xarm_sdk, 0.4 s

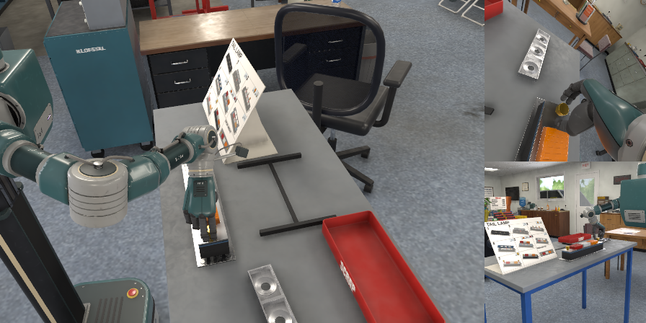R 514 -207 92, 1 0 -100, -10 -99 0, 38, tips 15 20 124, 24 74 125, 6 73 125, -10 40 66, -21 39 59. Base. Camera 569 -887 828, 4 78 -62, 99 -9 -5
arm.set_servo_cartesian([513.7, -207.2, 92.1, 179.8, -0.4, -5.9])
arm.set_gripper_position(340)
arm.move_thumb(15.3, 20.1, 124.0)
arm.move_index(24.0, 73.6, 125.0)
arm.move_middle(6.2, 73.3, 124.9)
arm.move_ring(-9.9, 40.2, 65.8)
arm.move_little(-21.1, 38.7, 59.2)
base.move(0.0, 0.0, 0.0)

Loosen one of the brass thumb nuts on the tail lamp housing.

arm.set_servo_cartesian([513.8, -207.8, 93.9, 179.7, -0.3, -18.1])
arm.set_gripper_position(336)
arm.move_thumb(15.2, 20.2, 124.0)
arm.move_index(24.0, 73.5, 125.0)
arm.move_middle(6.2, 72.8, 124.9)
arm.move_ring(-9.9, 40.3, 65.9)
arm.move_little(-20.9, 38.9, 58.6)
